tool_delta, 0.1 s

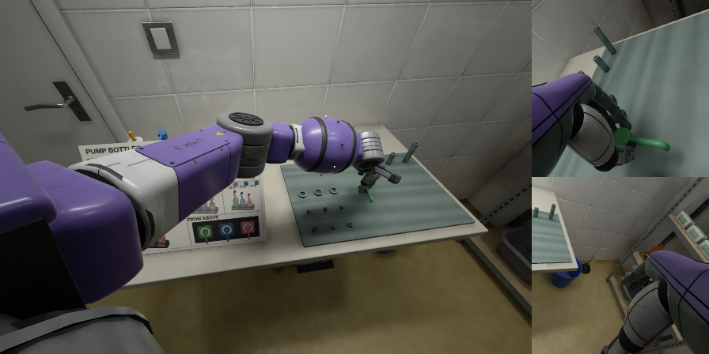R 542 150 -27, 0 100 0, 60 0 80, 96, tips 15 -12 123, 21 106 124, 4 106 125, -13 107 122. L 312 491 439, 0 100 0, -71 0 -70, 17, tips 14 -29 124, 24 -61 125, 5 -61 125, -10 -43 56. Base. Head 37 46. Camera 559, 0 71 70, 100 0 0

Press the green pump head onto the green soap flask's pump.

R499501500 L501499500500500500485t503476492i498514495m500510496r500500500 B456527499
